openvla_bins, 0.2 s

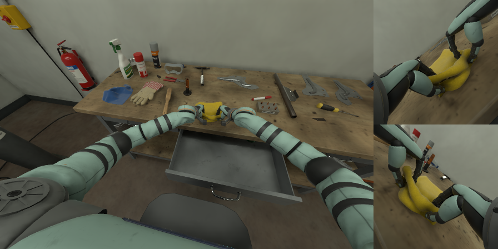R 180 -48 719, -23 40 89, -16 -92 37, 14, tips 14 21 104, 16 46 106, 3 49 106. L 90 -52 724, 29 43 86, -31 89 -34, 10, tips 13 -26 105, 17 -47 106, 4 -50 106. Base. Head 12 48. Camera 703, -1 -63 -78

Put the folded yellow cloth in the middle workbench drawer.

128 128 128 128 128 128 0 129 132 126 128 124 126 129 126 127 128 128 128 128 128 128 0 129 123 125 128 131 126 128 130 127 128 128 128 128 128
